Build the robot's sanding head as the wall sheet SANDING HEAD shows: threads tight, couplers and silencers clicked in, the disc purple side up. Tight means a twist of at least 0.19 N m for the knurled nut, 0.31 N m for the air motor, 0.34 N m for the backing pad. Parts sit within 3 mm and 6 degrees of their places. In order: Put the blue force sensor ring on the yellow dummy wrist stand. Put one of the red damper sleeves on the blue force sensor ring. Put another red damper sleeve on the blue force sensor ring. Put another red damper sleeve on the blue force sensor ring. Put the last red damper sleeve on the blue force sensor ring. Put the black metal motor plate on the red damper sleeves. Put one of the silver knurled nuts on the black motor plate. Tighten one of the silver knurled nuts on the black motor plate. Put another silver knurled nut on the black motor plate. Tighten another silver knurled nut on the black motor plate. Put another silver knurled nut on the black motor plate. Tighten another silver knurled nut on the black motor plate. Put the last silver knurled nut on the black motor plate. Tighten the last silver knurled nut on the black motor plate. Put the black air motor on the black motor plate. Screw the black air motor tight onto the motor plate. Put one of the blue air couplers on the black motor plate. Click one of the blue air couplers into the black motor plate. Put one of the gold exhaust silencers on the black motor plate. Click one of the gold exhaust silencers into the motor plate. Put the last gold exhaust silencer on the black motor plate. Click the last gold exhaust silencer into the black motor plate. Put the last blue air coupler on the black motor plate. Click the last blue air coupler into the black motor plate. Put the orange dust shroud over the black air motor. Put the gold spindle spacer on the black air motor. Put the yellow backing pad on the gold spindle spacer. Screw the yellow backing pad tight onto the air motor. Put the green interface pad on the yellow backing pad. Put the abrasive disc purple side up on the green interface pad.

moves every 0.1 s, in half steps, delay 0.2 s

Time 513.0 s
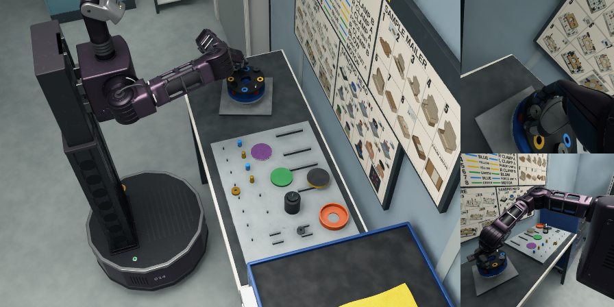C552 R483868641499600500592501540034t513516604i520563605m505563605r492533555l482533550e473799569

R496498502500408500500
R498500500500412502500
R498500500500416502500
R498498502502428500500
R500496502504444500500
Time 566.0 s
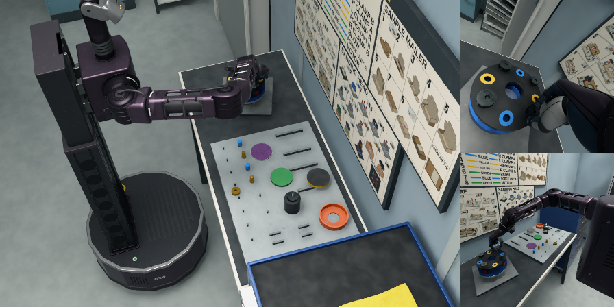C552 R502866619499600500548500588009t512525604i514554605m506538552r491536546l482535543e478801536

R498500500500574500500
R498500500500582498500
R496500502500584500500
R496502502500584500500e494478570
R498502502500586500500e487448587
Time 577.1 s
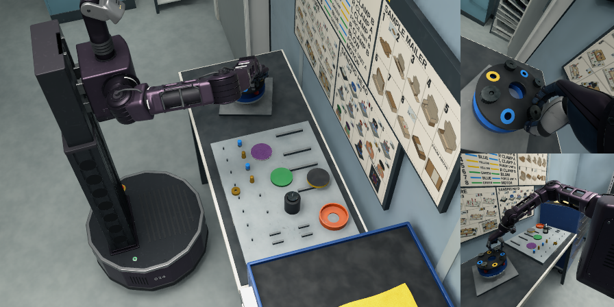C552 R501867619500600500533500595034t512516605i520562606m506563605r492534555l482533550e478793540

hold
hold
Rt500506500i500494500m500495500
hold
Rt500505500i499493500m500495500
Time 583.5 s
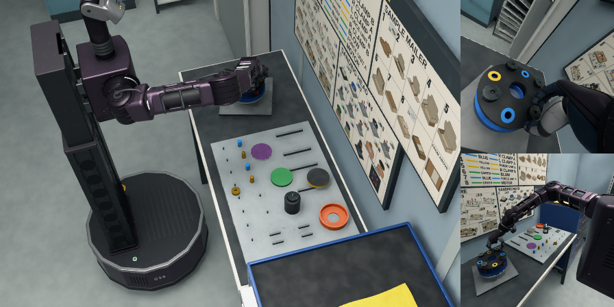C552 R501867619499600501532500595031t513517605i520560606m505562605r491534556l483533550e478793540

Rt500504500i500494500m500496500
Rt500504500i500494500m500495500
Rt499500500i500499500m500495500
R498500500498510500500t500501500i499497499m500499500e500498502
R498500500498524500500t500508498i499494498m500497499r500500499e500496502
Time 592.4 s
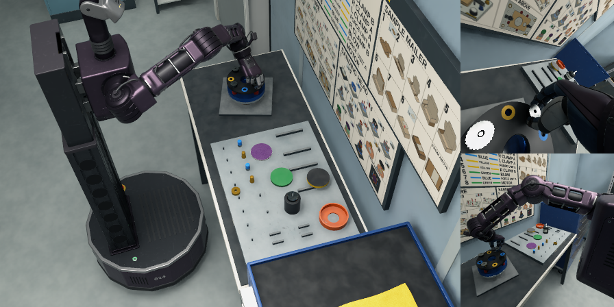C552 R500867619500600500555500417019t512523605i520555605m505555605r491536547l482535543e463789586

Rt501507498i500497499m500498499
Rt500499500i500501500m500501500
Rt500497500i500503500m500503500
Rt500496500i500505500m500505500
Rt501493500i500507500m500507500r500500502l500500502
R498500500i500505500r500499503l500499503
Rt501497500r500498506l500498505
Rr500500504
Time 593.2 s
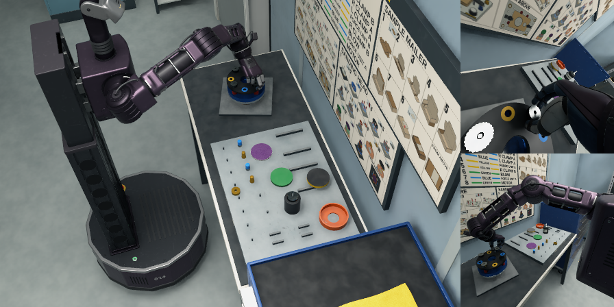C552 R501867619500600500555500416032t512517605i520561605m505561605r491535548l482535544e463789586

R498498500500486500500t500501500r500500503l500500502e507496489
R498498500500468500500r500500502l501500501e516492471
R498500498500444500500r500499502l501500501e530492448
R498500500500422500500r500500502l500500501e540498429
R498498502500412500500l500500502e543506415
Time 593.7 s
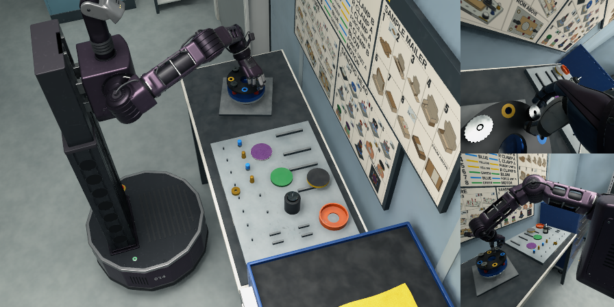C552 R501867619500600500567500426034t513516605i520563605m505563605r492534554l482533548e464789583

R498498502502410500500r500500501e535498419
R498498502502410500500e526490426
R498500502500410500500e527508416
R496500502500410500500e532538402
R498500498502410500500e526540404
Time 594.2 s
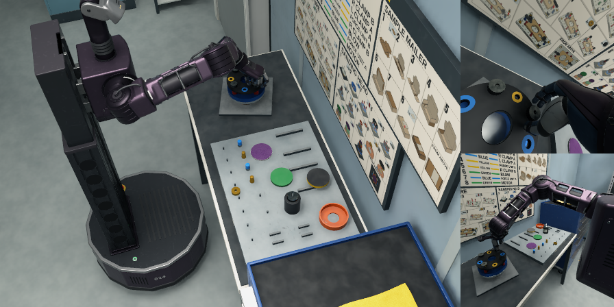C552 R501867619500600500600500502034t513516605i520563605m505563605r492534556l482533550e474788560

R500500498502410500500e513518419
R498500500500410500500
R498500500500412500500
R498500500500416502500
R500500500500428502500
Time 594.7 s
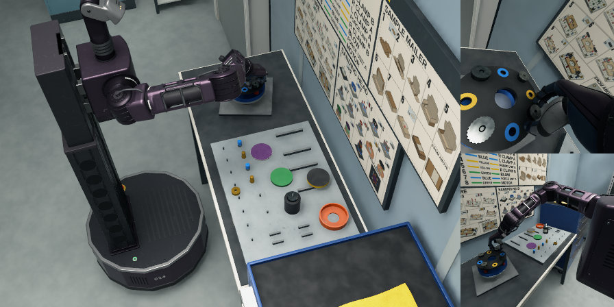C552 R501867619500600499569501572034t513516605i520563605m505563605r492534556l482533550e477792542

R502496504502442500500
R500496504502460498500
hold
R498500500500494500500
hold
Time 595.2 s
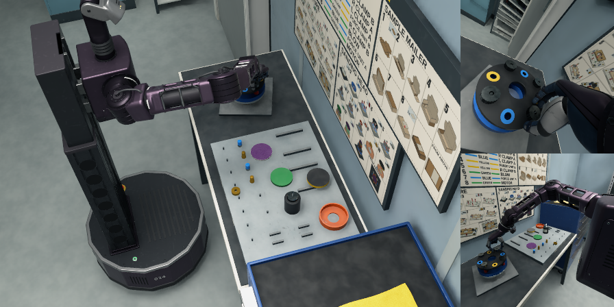C552 R501867619500600500532500595034t513516605i520563605m505563605r492534556l482533550e477792540

hold
Rt500506500i500495500m500496501
hold
Rt500506500i500495500m500495500
Rt500505500i500495500m500494500
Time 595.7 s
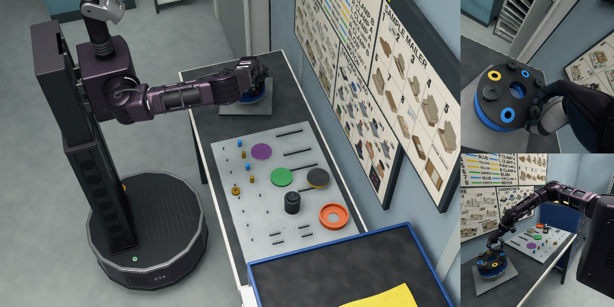C552 R501867619500600500531500595029t513519605i520560605m505561605r492534556l482533550e477793540

Rt500505500i500495500m500494500
Rt500500499i500495500m500494500
R498500500500502500500t500504499i499498500m500497499
R498504500500516500500t501512496i499496498m500495497r500500498l500500498e500498500
R496506500498532500500t502519494i499493497m500492496e502504500
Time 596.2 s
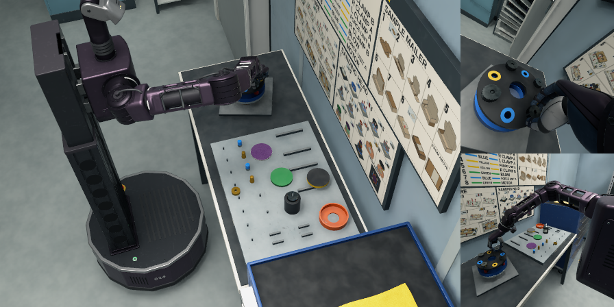C552 R501867619499600500532500595020t513522605i520554606m505555606r492534556l482533550e477792540

R496506500498554500500t502520494i499491497m500491496r500500497l501500498e504520496
R498504500500570500500t502518495l501500498e504528500
R500502502500578500500t503517495r500500498
R500502502500580500500r500500498l500500498
R500502502500582498500r500500498l500500498
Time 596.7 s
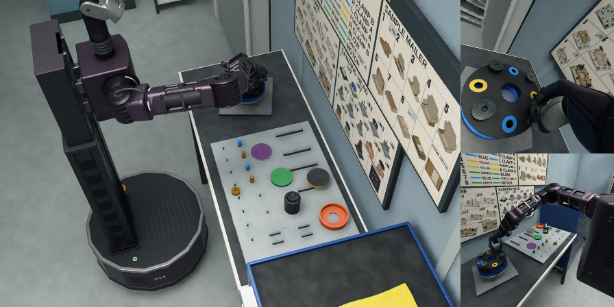C552 R501867619499600500567501575017t512525604i521554605m506555605r492534553l483533547e478795540

R498502502500580498500e495498556
R498502502498580500500t503518494r500500498l500500498
R498502502498580500500e488490571
R498502500498580502500e481478579
R500502500498580500500r500501498l500501499e475470586
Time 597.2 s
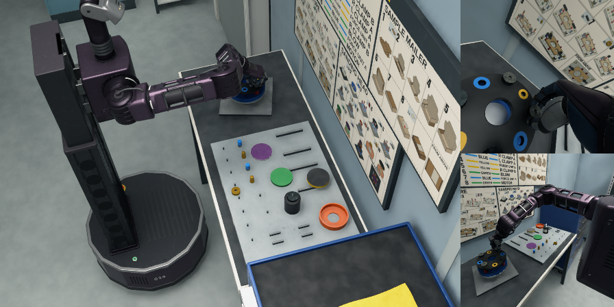C552 R501867619500600501600500507017t512524604i521554605m506555605r492534549l482533544e477796554

R500502500498580500500e471478582
R500502500498580500500e468486578
R500502498498580500500e461486581
R498502498498578500500e455484583
R498502498500564500500e460492567
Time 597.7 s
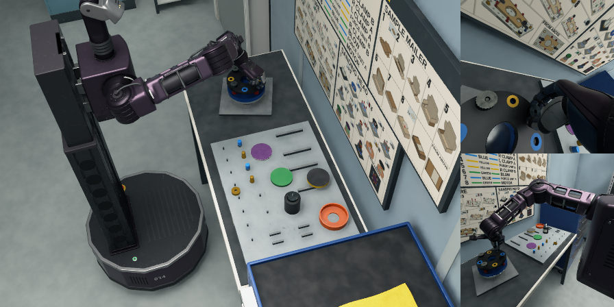C552 R501867619500600501581500441017t513524604i521553605m506554605r492534548l482534543e470791575

R498500498500548500500e466498551
R498500498500526500500e482502529
Re493502513
hold
Rt503519494m499493498r500501499l500501499
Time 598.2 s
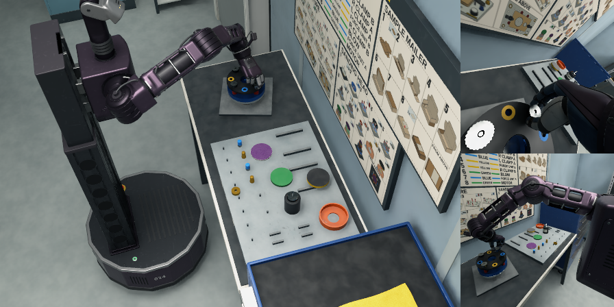C552 R500867619501600501555500416017t513524604i521553605m506554605r492534548l482534543e463789585

hold
Rt501510498i499496499m500497499
Rt499500500i500499500m501500500r500499501l500499501
R498502498500500502500t500498500i500502500m501502500
Rt500496500i500504500m500504500
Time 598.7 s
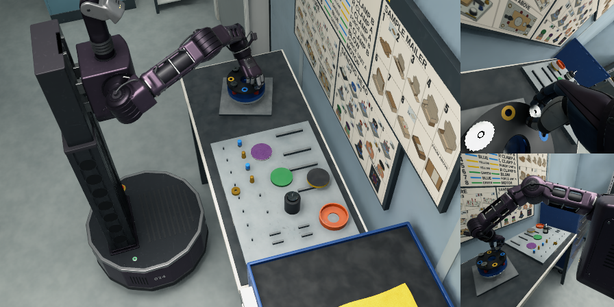C552 R501867619501600500555500416019t513522605i521554605m505554605r492535547l482535543e463789585

Rt500494500i500508500m500508500r500500502l500500501
Rt500494499i499507500l501499503
Rt500497500r500500504
Rl501498503
R498498500500490500500t500501500l500500503
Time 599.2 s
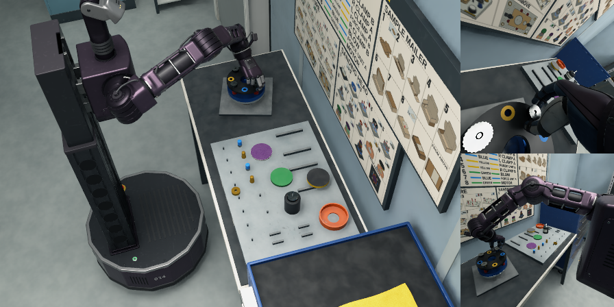C552 R501868618500600500555501416034t513515604i520562605m506562605r492534550l482533546e463790585

R498498500500474500500r500500502e512492479
R498498500500450500500l500501502e528494456
R500500500500428500500r500500502e539498435
R500500502500414500500l500500501e545506419
R498500502502410500500r500500502e539502419
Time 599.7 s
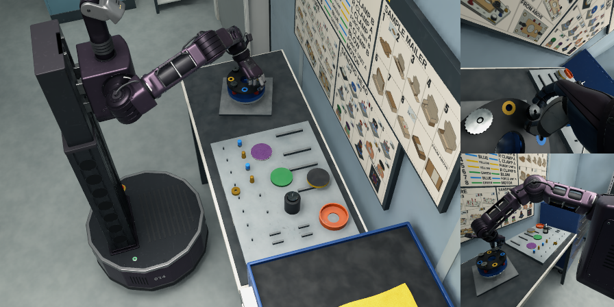C552 R501868618499600500578500438034t513516604i520563605m506562605r492534554l482533549e468788577

R498498502502410498500e526492426
R496498502502410500500e525502420
R496500500500410500500e530530404
R498500500500410500500e528542402
R500500498502410500500e517526415
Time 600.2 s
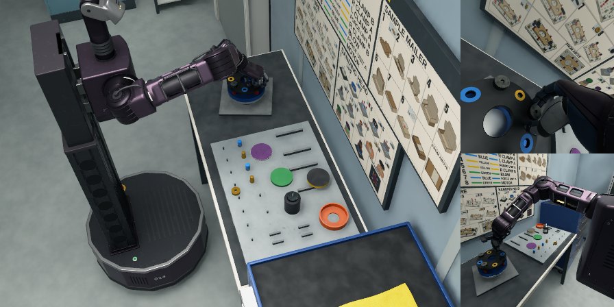C552 R501868619499600500600501505034t513516604i520563605m506562605r492534556l482533550e474788561

R500500500502410500500
R498500500500412500500
R498500500500414502500
R498500500500422502500
R500496502502438500500e501498490
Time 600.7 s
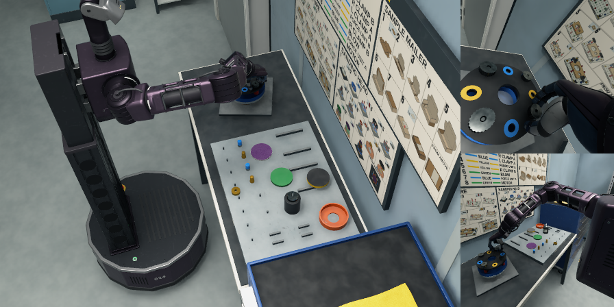C552 R501868619499600499561501579034t513516604i520563605m506562605r492534556l482533550e477792542

R500496504502456498500e503524482
R500500502502476500500e503524486
Re502512494
hold
hold
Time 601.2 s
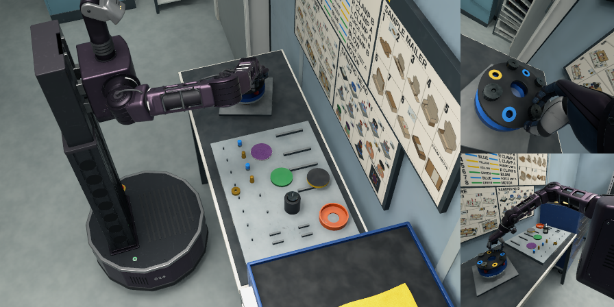C552 R501868619499600500531500595034t513516604i520563605m506562605r492534556l482533550e478794539

hold
hold
hold
R498500500
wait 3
R498496502
hold
R498496504
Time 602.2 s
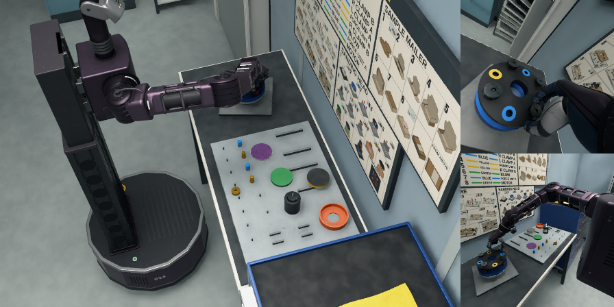C552 R501868619499600500531500595034t513516604i520563605m506562605r492534556l482533550e478794539

hold
hold
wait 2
Rt500505500i500496500m500495500
hold
Rt500505500i500496500m500495500
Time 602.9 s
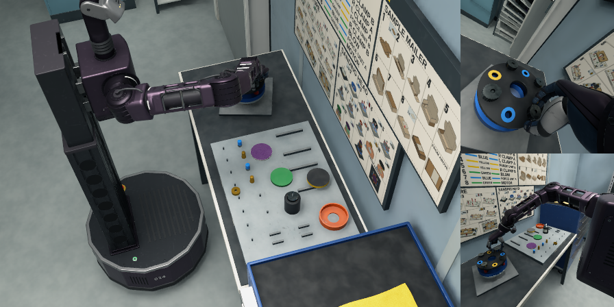C552 R501867619499600500531500595032t513517604i520562605m506561605r492534556l482533550e478794539

Rt500504500i500496500m500495500
Rt500504500i500496500m500495500
Rt500499500i500496500m500497500
R498500500498504500500i500496500m500500499
R498500500498516500500t500505499i500499500m499497499
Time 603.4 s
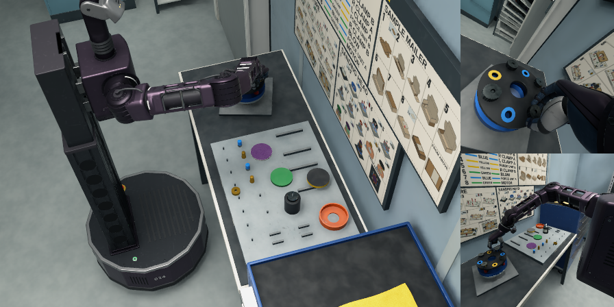C552 R501867619499600500531500595022t513521605i520556605m506555606r492534556l482533550e478794539

R496500500498532500500t501512498i499496499m499494498r500500498l500500499e498488506
R496500500500552500500t501517496i499493498m499491497l500500498e500504502
R498498502500570500500t501512497i499494498m500492497r500500497l501500498e502516504
R500498502500578498500t502513496i499493498m500491497l501500498e503516516
R500498502500580498500t502514495m500490496r500500498l501500498e502514530
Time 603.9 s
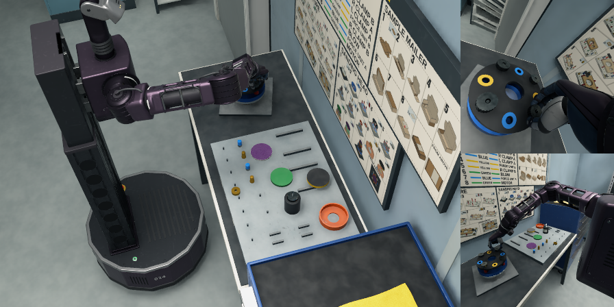C552 R501868619499600499561501579019t512524604i520555605m505556606r492534554l482533548e478793541

R500498502500580498500t502517495i498492498m499489496r500500498l500500498e499510542
R500498500500580500500r500500498l500500498e496506550
R500498500500580500500t501514496i499494498m500492497r499500498l500500498e493498560
R498498500500580500500t500513496i499495498m500493497r499500498e491494565
R498498500500580498500t500512496i500496498r500500498l500501498e482482575
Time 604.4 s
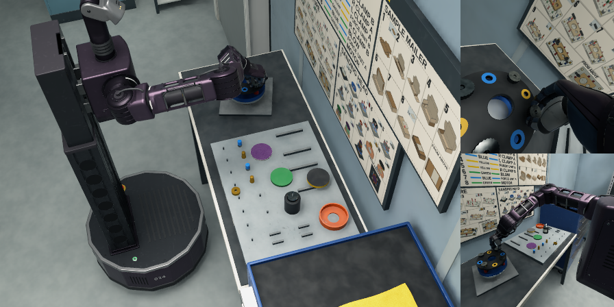C552 R501867619499600500598501520018t513523605i520554605m505554605r492534550l483533545e477796552

R498498500498580498500r500501498e473472584
R498498500498578500500i499496499m500494498e469476582
R498498500498578500500e470488576
R498498498500580500500t500514496m500493497r500501499l500501499e464488577
R498498498500576500500t500515496i499495499m500492497e458486577
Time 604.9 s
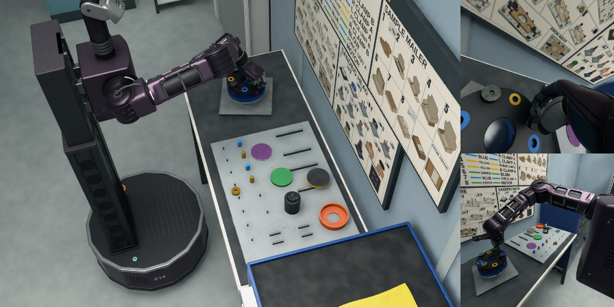C552 R501868619499600500591501459019t513523604i520554605m505554605r492535548l482534543e473792567

R498498498500564500500t501517495i499494499m500491497r500501499e458492567
R498496498498546500500t501518494i499494498e468498550
R496498498500524500500m499491496e482500527
Rt501513497i500497499m499494497
R496498498500502500500t501514496m499493497
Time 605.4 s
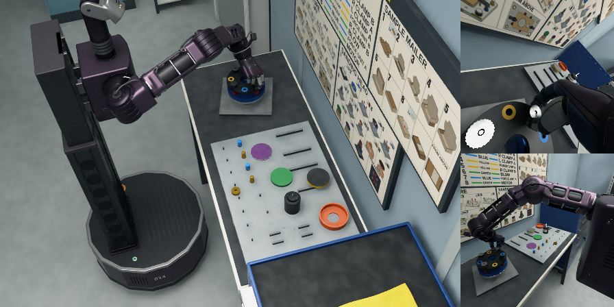C552 R501868619500600500555501417018t512523604i519553605m506554605r492536547l482535542e463790585

Rt501516496i499495499m500492497
Rt501518494i499494498m500491496
Rt500509498i500497499m500495498
Rt500499500i501500500m499500500
Rt500498500i500502500m499502500
R498498500t500496500i500505500m500504500
Rt500494500i500508500m500508500r500500501l500499501
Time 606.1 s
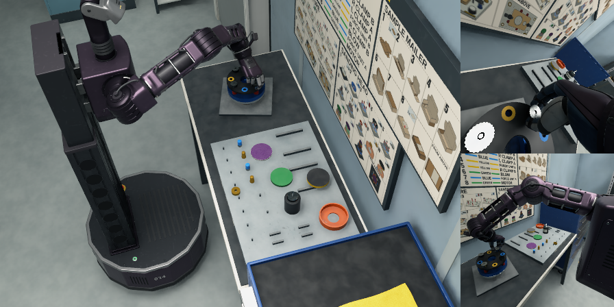C552 R501867619500600500554501416022t513521605i521555605m505555605r492536547l482535542e463790586

Ri500506500r500497503l500499502
Rt500498500m500504500r500499505l500498505
Rr500499503l500500504
R498498500500490500500r500500502l500500502
R498500500500474500500r500500502l500500501e514492477
